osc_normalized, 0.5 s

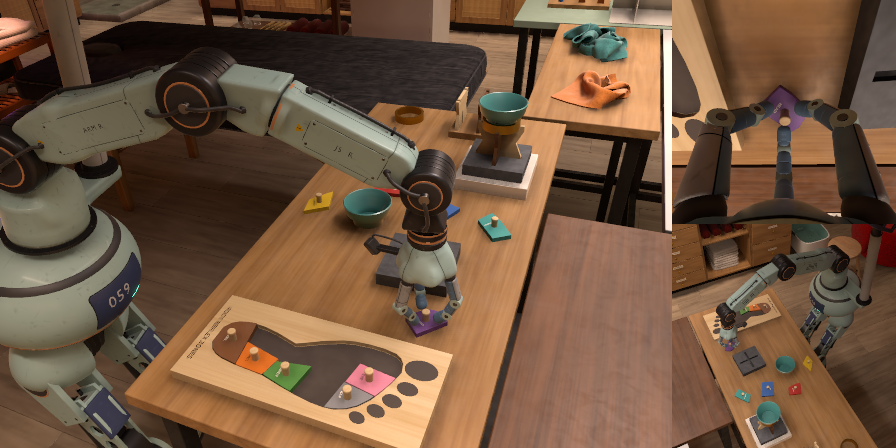R 659 33 879, 0 0 -100, 60 80 0, 28, tips 0 -22 146, 19 11 147, -19 11 146. Base. Camera 779 -671 1570, -29 76 -58, 95 30 -7

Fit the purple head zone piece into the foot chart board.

[0.000, 0.000, 0.000, 0.000, 0.000, 0.000, 0.83, 0.000, 0.058, 0.005, -0.053, -0.030, 0.000, 0.043, -0.027, 0.005, 0.000, 0.000, 0.000]
